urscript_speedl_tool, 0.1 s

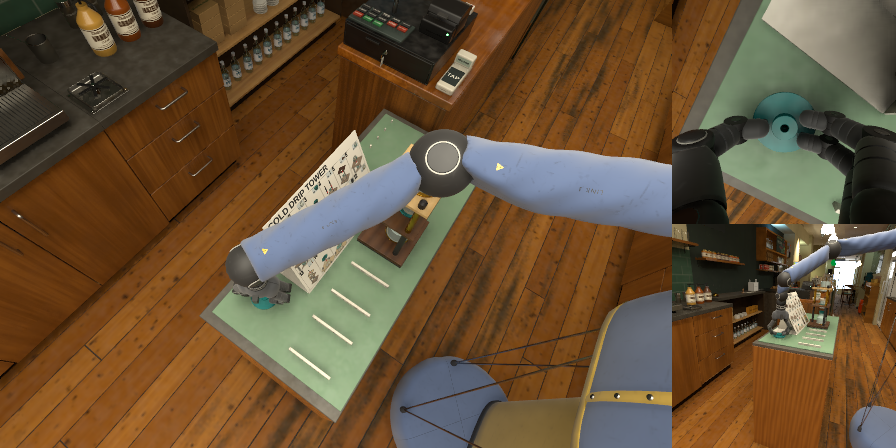R -135 1041 310, 0 100 8, 100 0 -8, 33, tips 0 -29 159, 15 27 160, -15 27 160. Base. Camera 1910, 7 88 47, 100 -8 0

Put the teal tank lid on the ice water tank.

speedl(in_tool([0.000, 0.000, 0.000, 0.00, 0.00, 0.00]), a=5)
rq_move(210)
set_thumb([0.000, 0.014, 0.000])
set_index([0.000, -0.017, 0.000])
set_middle([0.000, -0.017, 0.000])
set_base([0.000, 0.000, 0.00])
